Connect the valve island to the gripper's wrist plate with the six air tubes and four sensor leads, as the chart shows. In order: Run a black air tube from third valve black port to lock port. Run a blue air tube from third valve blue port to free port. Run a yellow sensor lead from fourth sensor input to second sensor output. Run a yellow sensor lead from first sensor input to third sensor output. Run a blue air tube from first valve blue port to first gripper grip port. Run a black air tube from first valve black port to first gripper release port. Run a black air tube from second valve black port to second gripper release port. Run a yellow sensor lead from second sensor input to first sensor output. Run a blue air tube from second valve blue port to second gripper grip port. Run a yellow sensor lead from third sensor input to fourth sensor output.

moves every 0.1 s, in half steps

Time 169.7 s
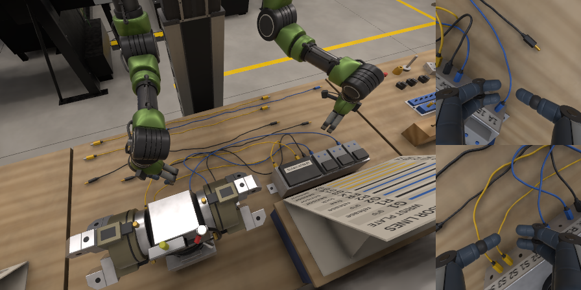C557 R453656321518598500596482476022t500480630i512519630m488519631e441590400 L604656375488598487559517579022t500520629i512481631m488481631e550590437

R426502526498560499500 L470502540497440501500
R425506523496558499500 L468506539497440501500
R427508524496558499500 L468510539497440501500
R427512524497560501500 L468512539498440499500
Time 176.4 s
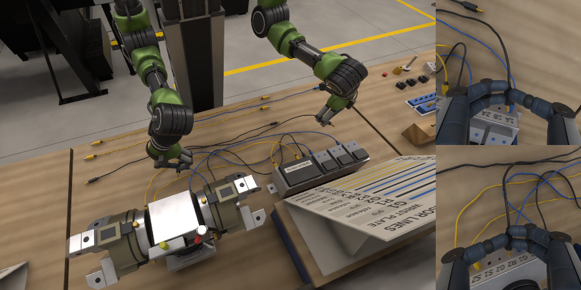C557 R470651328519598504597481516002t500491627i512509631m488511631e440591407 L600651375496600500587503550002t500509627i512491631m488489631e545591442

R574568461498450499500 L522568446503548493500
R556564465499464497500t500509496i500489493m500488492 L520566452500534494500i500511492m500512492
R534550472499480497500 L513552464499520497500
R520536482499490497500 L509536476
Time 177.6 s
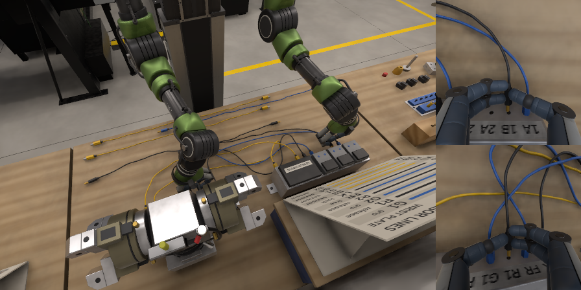C557 R483666319517598508589481542002t500491628i512509631m488511631e447590395 L605665363500600501597500526002t500509627i512491631m488489631e550589433

Lt500492496
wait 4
L498498499
hold
hold
hold
R500498500504502495500 L500498500500498511500
R501496496507502492500 L503498499501496522500
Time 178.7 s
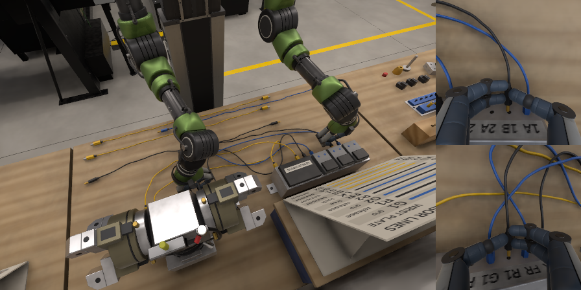C557 R483666319518598509589480541002t500491628i512509631m488510631e447590395 L605665363498600502597501526002t500509627i512491631m488489631e550589432

R502496494 L504498495501494520500
R502498494 L502498494
R500500494 L503498493t500492497m500513491
R501498492 L503498493
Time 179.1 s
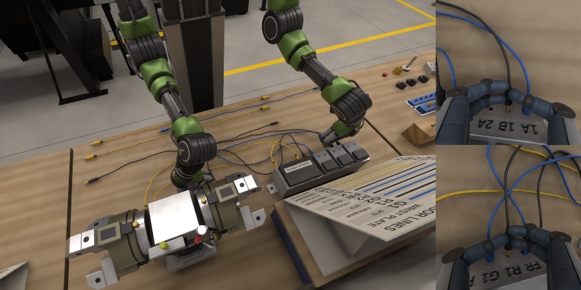C557 R483665318521597511588476540002t500491628i512509631m488510631e447589393 L605665362489599502595510529002t500509628i512491631m488490631e553588429

R501498492t500507497i500489492m500487490 L503498493
R503498493 L501498492
R503498493
L502498494
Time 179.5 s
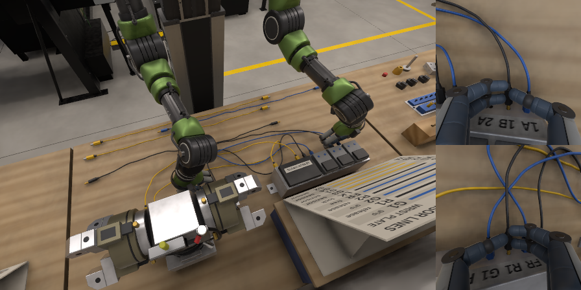C557 R484665317521597512588476540002t500491628i512509630m488510631e448589392 L606665361489599502595510529002t500509628i512491631m488490631e553588428

hold
hold
R500498496501500498500
hold
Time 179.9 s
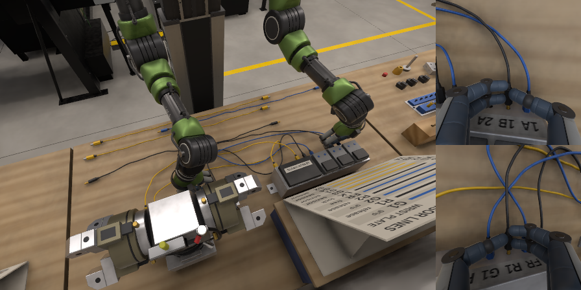C557 R484665317521597512588476540002t500491628i512509630m488510631e448589391 L606665360489599502595510529002t500509628i512491631m488490631e554588427

hold
R505498487497500507500t500509496i500488491m500485489 L503496486503500486500t500491496i500513491m500514490
R509498476494500515500t500510495i500487490m500485488 L506496477508500473500t500490495i500514490m500515489
R512496468493500514500 L507496469507500475500
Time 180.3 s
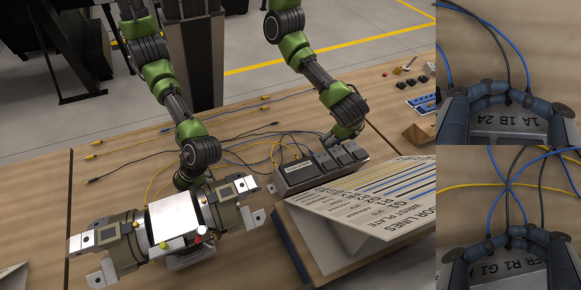C557 R484665315515598511590481540001t500491628i512509630m488510631e449588390 L606665359498600505596500529002t500509628i512491631m488490631e553588426

R512498468 L510496467t500489494
R510496472 L509494469
R509496476t500514490i500488493m500487492 L509494476501500498500m500515488
Lt500486490i500512492m500513492
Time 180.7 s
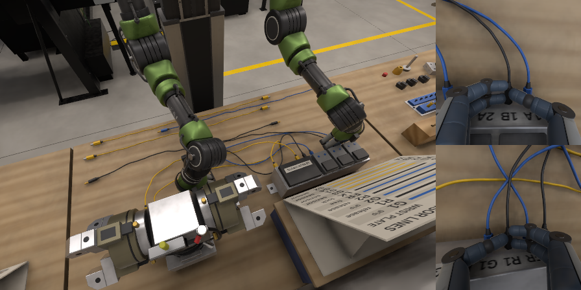C557 R485665313513599509590484540002t500491628i512509631m488511631e451587387 L607665358502600507596496529002t500509628i512491631m488490631e554587423

hold
hold
R504496489 L502496490
R501496496 L499496497
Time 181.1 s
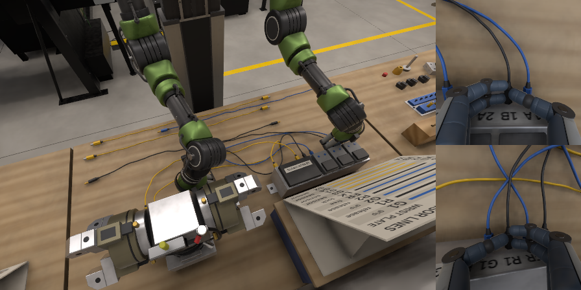C557 R485665313514599509590484540001t500491628i512510631m488511632e451587387 L607665358502600507596496529002t500509628i512491631m488490632e554587423

R499498502 L497496503
R499498504t500511493i500490494m500489493 L496496505t500489493i500510494m500510494
Rt500504498i500496498m500496498 Lt500496498i500504498m500504498
Rt500499500i500501500m500501500 L497496501t500501500i500499500m500499500
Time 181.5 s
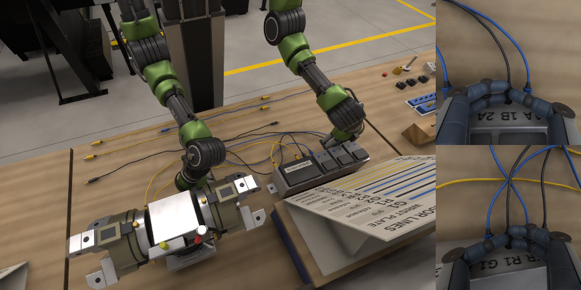C557 R485665313514599509590484540002t500491628i512510631m488511632e450588389 L607665358502600507596496529002t500509628i512491631m488489632e553587424

R500498500t500498500i500502500m500502500 Lt500502500i500498500m500498500
R500496500t500496500i500504500m500504500 Lt500504500i500496500m500496500
R499488502t500495500i500505500m500504500 L497490503t500505500i500495500m500495500
R493478506502502501500t500495501m500503500 L495478507i500495500
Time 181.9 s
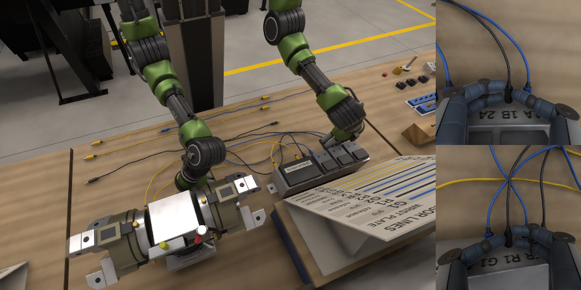C557 R485664313514599509590484540010t500487628i512514631m488515632e450588389 L607664358502600507596496529011t500514628i512487631m488485632e553587425

R477472511500510500500t500493501i500506500m500505499 L486470514499492502500t500506501i500493500m500494499
R454468515500520500500 L477468521497480503500t500505501m500496499
R429470518501534498500t500496501 L463470531497468503500t500504501
R411472522501542498500 L453472536496458505500
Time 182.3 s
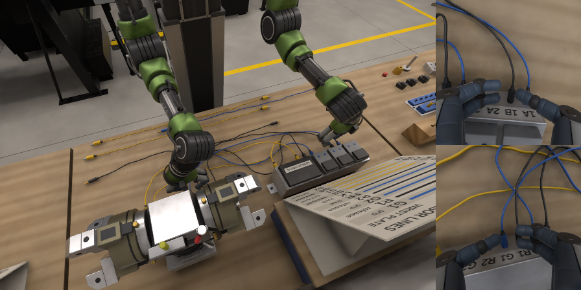C557 R476659316516599507595483527020t500481629i512518631m488519631e447589393 L602659362500600505591498541021t500519629i512481631m488481631e551589429

R393476524499552497500 L444476541495450507500
R381480526499558497500 L439480544493444506500i500500499
R375486526501562498500t500499500 L436486547493442506500t500501500
R373492527500562500500 L436490547493442506500
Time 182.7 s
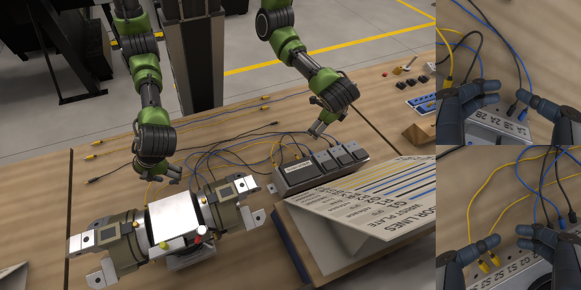C557 R455656320519598501598481493021t500480629i512519631m488519631e441591401 L591656369496600500573503569022t500520629i512481630m488481631e548590435

R373496527500562500500 L436496547491442507500
R374500528498562499500 L436500547489442507500
R375502526498562499500 L436502547483444505500
R375506526497562501500 L434506546478444501500
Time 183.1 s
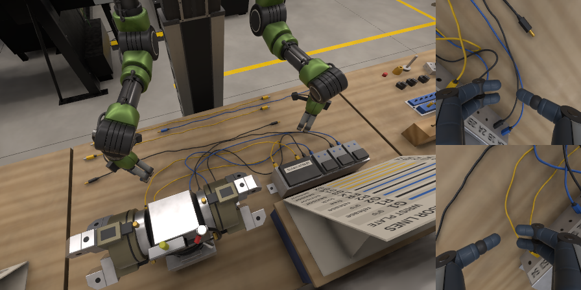C557 R433656324519598492588480457022t500480629i512519631m488519631e439591407 L580656377495599490544512589022t500520629i512481630m488481631e543591445

R373510525499562502500 L433510548478444501500
R375512526499562502500 L435512548480442501500
R376516524500562500500 L436516545483442505500
R378520525497560501500 L437520543489440507500
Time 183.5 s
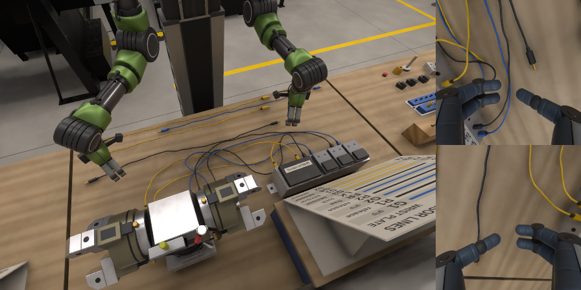C557 R411658328515598485566479428022t500480629i512519631m488519631e438591407 L569658384501597477511523597022t500520629i512481630m488481631e538590459

R378528523497560501500 L437528543495440507500
R382534524497558501500 L440534542502440505500
R401534521499550502500 L448534536505450504500
R424530516499538502500 L460532528503462503500
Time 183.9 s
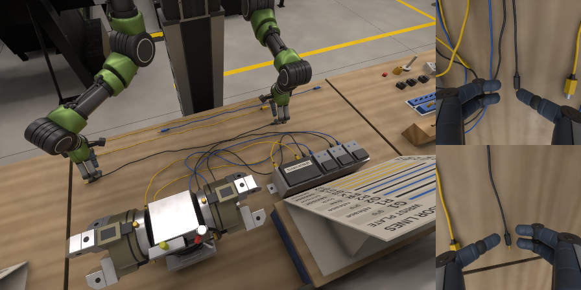C557 R392664332510598480538478410022t500480629i512519631m488519631e435591402 L558664391506598479478522595022t500520629i512481630m488481631e537589467

R452522510499524502500 L476524519501476503500
R473514505499514502500 L488516510
R488506504 L496506505499494502500
L499502504
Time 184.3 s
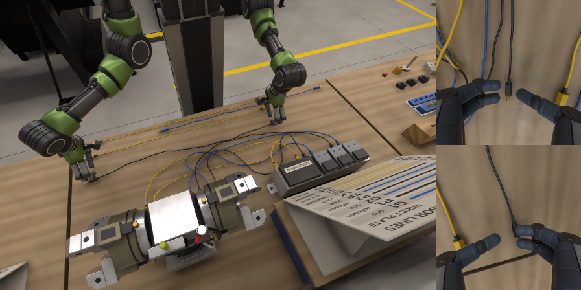C557 R386667333507598479531478407022t500480629i512519631m488519631e433590400 L556667392507598480469521593022t500520629i512481630m488481631e537588469

hold
hold
R503514493500490500500 L504514501
R504528482500480500500 L507528498500498500500
R505534474500472500500 L510536497500496500500
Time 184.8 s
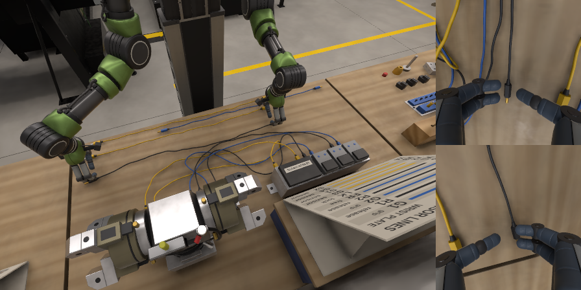C557 R387669331508598480535478409022t500480629i512519631m488519631e432590398 L556669392507598480469521593022t500520629i512481630m488481631e537589468

R505530474500472500500 L510532497500494500500
R504524482500480500500 L506524500
R503518493t500504500i500495499m500495499 L504518501t500496500i500504500m500505499
R503510499t500505500 L502510501t500495500i500505500
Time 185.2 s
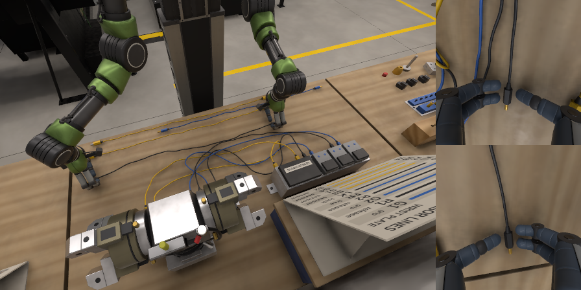C557 R387674328511598481547478414020t500481628i512518631m488519631e430589395 L558673392507598480467521592020t500519628i512482630m488481631e537589466

R502508501i500494500m500495500 L502508501m500505499
Rt500503502i500495500m500495500 Lt500497502i500505500m500505500
R503506499t500502502i500495500m500495500 L501506496t500498502i500505500m500505500
Rt500502502i500495500m500499500 Lt500498502i500505500
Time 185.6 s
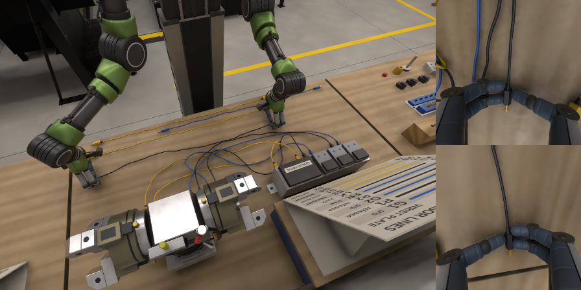C557 R387674328511598481547478415007t500488628i512512631m488513631e430589394 L558674392507598480466521592008t500512628i512488630m488487630e537589465

Rt500498502i500495500m500501500 Lt500503502i500505500m500499500
Rt500500501i500498499m500498499 Lt500502502i500500501m500501500
Rt500501500m500496498 Lt500499500i500502499m500503499
R502504501t500502500 L500504500t500498500
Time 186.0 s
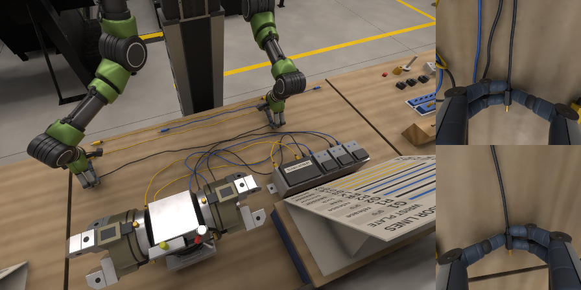C557 R387674328511598481547478415006t500488628i512510631m488512630e430589394 L558674392507598480466521592007t500512628i512490631m488488630e537589465

R502500501 L500502500i500502498
R502496501m500497499 L500498500
R502492501 L500492500
R501488503 L499486502
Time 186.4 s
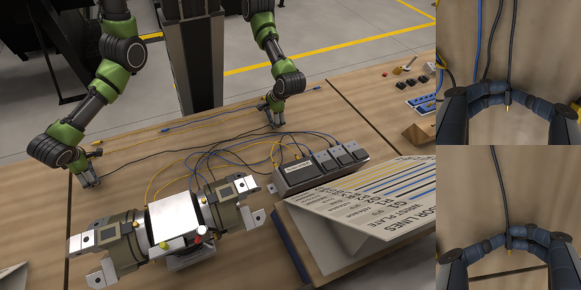C557 R387674328511598481547478414005t500488629i512510631m488511630e430590395 L558674392507598480466521592006t500512628i512490630m488489630e537589466

R500482504 L499482502
R502480507t500503499i500497499 L499480504t500498499i500502499m500503499
R502478507t500503498m500497499 L498480506t500497499
R502484505t500504498 L498484506i500503499
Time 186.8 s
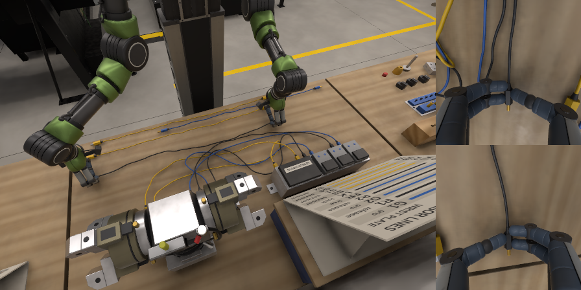C557 R388671328511598481547478414004t500489628i512509631m488511630e431590396 L557670392507598480467521592005t500512628i512491630m488489630e537589467

R501488503i500496498m500496499 L499490504t500496498m500504498
Rt500504497m500495498 Lt500496498i500504499
Rt500505497i500495497 Lt500495497i500505498m500505497
R499498502m500495497 Lm500506497
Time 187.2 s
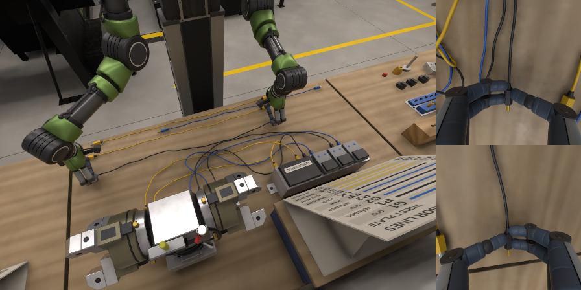C557 R388669328511598481547478414003t500490627i512509631m488511631e431590396 L557669392507598480467521592004t500511628i512491630m488489631e537589467

Rt500505497i500494497m500494497 Lt500494497i500505497
Rt500506497
Rm500493497 Lt500494497i500506496m500507496
Rt500507497i500493496m500493496 Lt500493497i500507496m500508496
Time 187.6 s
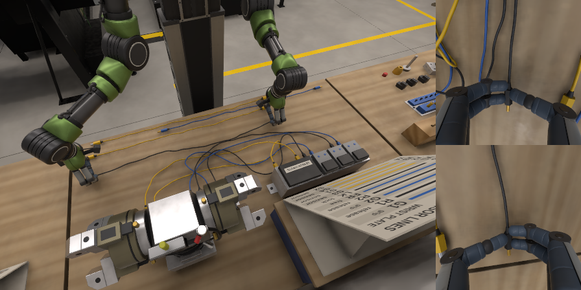C557 R388669328511598481547478414002t500490627i512509631m488511631e431590396 L557669392507598480467521592003t500510627i512491630m488489631e537589467

L501500503
Rt500507496i500492495m500492495
L503500503t500493496i500508495m500509494
Rt500508495i500491494m500491494
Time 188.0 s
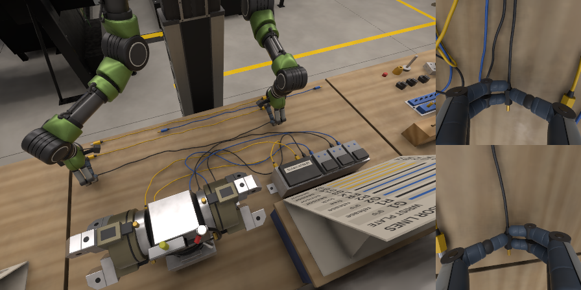C557 R388669328511598481547478414002t500491627i512509631m488511631e431590396 L557669392507598480467521592002t500510628i512491631m488490631e536589467

Lt500491495i500510494m500510493
hold
Rt500509495i500490494m500489494 Li500511493m500511493
R507492503500496500500 L503492499500504500500
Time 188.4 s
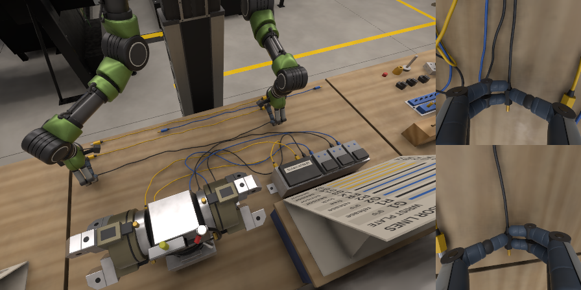C557 R388669328511598481547478414002t500491627i512509631m488511631e431590396 L557669392507598480467521592002t500509627i512491631m488490631e536589467

R519478501498490499500 L507478494498510499500
R535462498498482499500 L515462488496520499500
R550446497496472499500 L522448487494532498500
R569438498497462497500 L528440483491542497500
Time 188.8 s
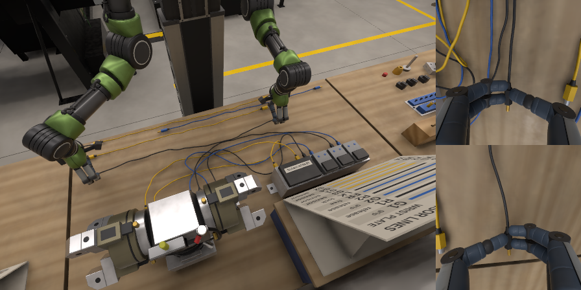C557 R393664328513597481555477420002t500491627i512509631m488510631e434590400 L559664390505597478477523594002t500509627i512491631m488490631e536589467

R582434498497454497500 L534436478489552494500
R592436498498448495500 L537438475489558494500
R597442498498446495500 L540442472493562495500t500491495m500512492
R601452497498444495500 L541450470498564499500
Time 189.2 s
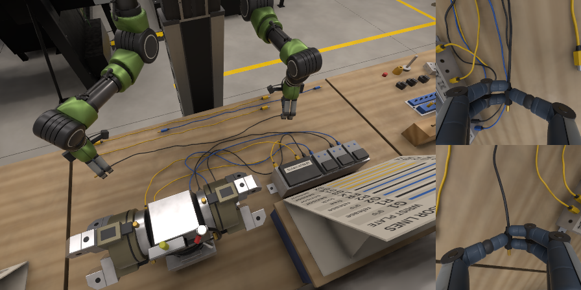C557 R408653327520597485576475440002t500491627i512509631m488510631e438591406 L566653386499596471510529595002t500509627i512491631m488490631e535589466

R604462496498442495500 L542460469502564501500
R607470493498442493500 L542470467503564503500
R607478493498442493500 L542480467501564503500
R606488490499442491500 L543488465499564504500
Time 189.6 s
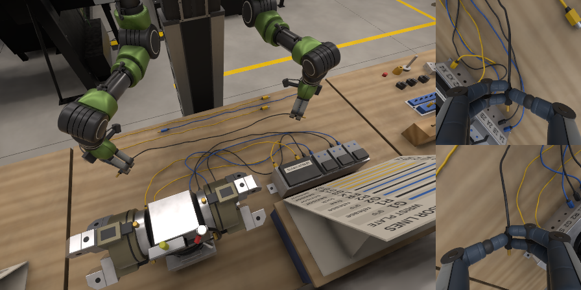C557 R427647326527596492591472470002t500491627i512509631m488510631e439591410 L573647379486596475545529584002t500509627i512491631m488490631e538590458

R604498490499442491500i500489493m500489492 L543498465497564503500
R606510486499442491500 L544510461497564503500
R607520482500444494500 L543520458495564502500
R609536476500444494500 L545536453495562502500
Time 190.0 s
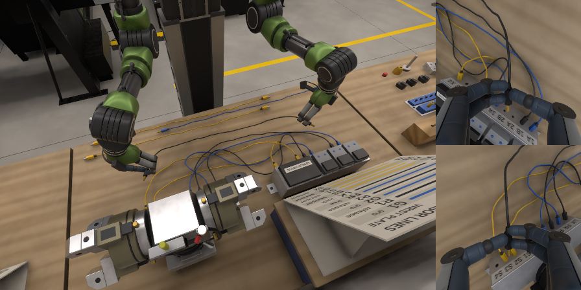C557 R446648323531595503595468503002t500491627i512509631m488510631e439591408 L580648372475595481573532560002t500509627i512491631m488490631e541591449

R612554469500444494500 L548554445497562503500t500491496i500512492
R601566465500450494500 L546566445497554503500
R579568465502462494500 L538566448497542501500
R554558471501476496500 L525556460497526501500
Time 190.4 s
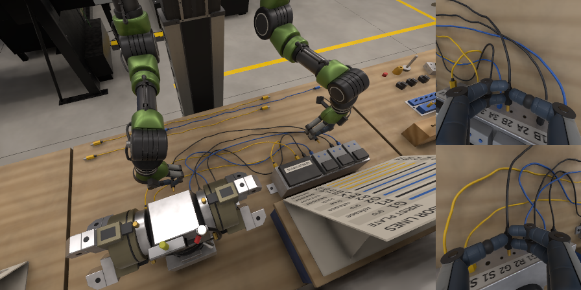C557 R464659318531594514588466532002t500491627i512509631m488510631e441590399 L588659363467594489588535532002t500509627i512491631m488490631e548590438

R532542478 L515542471498514499500
R516526487 L508526484
R505514491498498499500 L503514493
R501508496 L501506496
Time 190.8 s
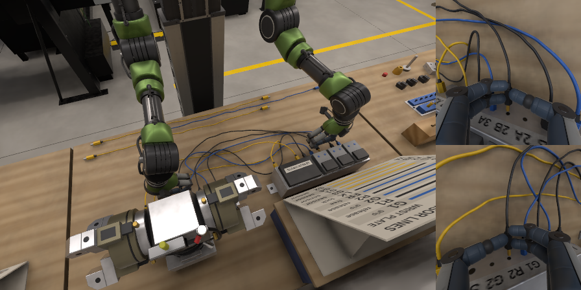C557 R469665314531593516586465536002t500491627i512509631m488510631e443590393 L591665359466594491590535526002t500509628i512491631m488490631e551589433

R501502496 L501502498
R501500496 L501500496500500500500
Lt500492497i500512491m500513491
hold
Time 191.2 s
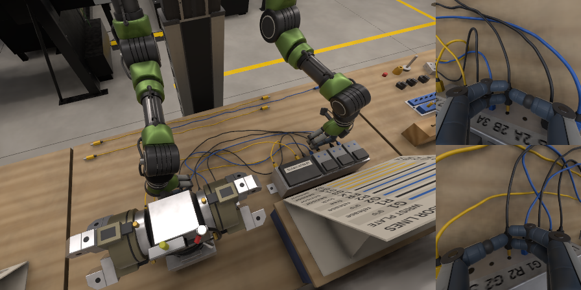C557 R469665314531594516586465537002t500491627i512509631m488510631e443589393 L591666358466594491590535526002t500509628i512491631m488490631e551589432

hold
L499498502
hold
hold
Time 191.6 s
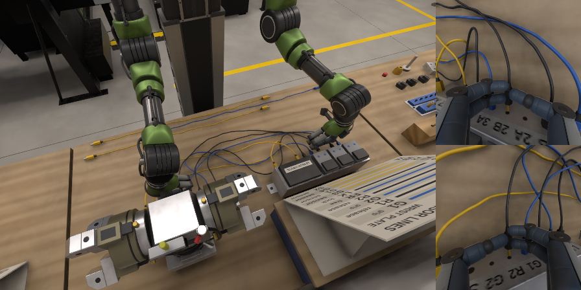C557 R469665314531594516586465537002t500491627i512509631m488510631e443589393 L591665358466594491590535526002t500510628i512491631m488490631e551589432

hold
R501498498500502500500 L498498499502502501500
R501498496 L499498497
R502498494500502500500 L500498496
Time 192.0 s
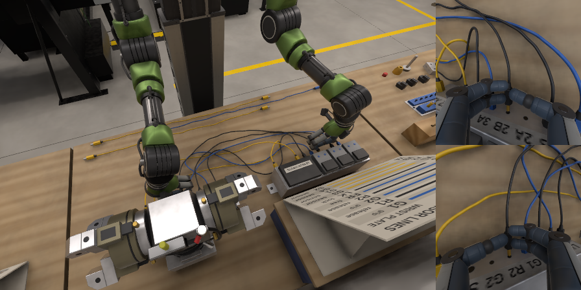C557 R469665313532594516586465536002t500491627i512509631m488510631e443589392 L591665357466594492590535526002t500510628i512491631m488490631e552589431

R502498494 L500498494
R502498494 L501496492
R503500493 L503498491
R503500493 L503498491
